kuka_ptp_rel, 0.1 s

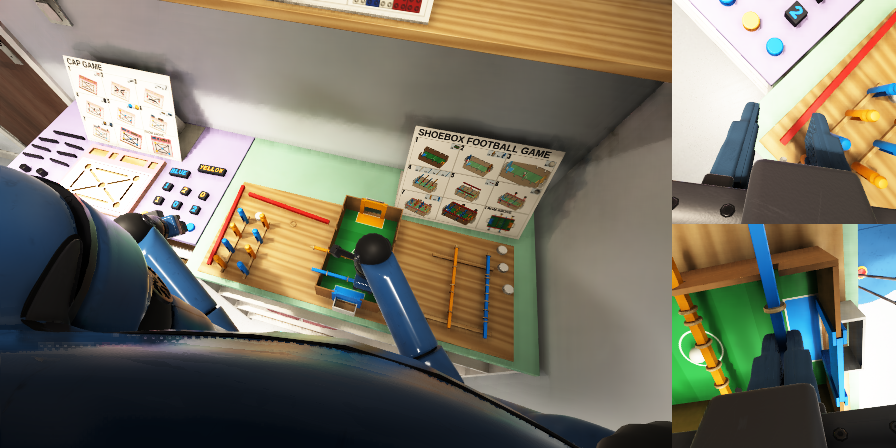R joints -40 1 100 0 -100 130, 358 14 101, 0 0 -100, -100 1 0, 7. L joints 58 -7 119 11 -84 -20, 328 538 195, 40 30 -87, 60 -80 0, 40. Torso joints 802. Base. Camera 93 18 909, 46 13 -88, 28 -96 0

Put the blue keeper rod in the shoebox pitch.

R: PTP_REL {A1 0.01, A2 -0.04, A3 -1.41, A4 0.00, A5 1.46, A6 -0.01}
R: GRIP(0.0)
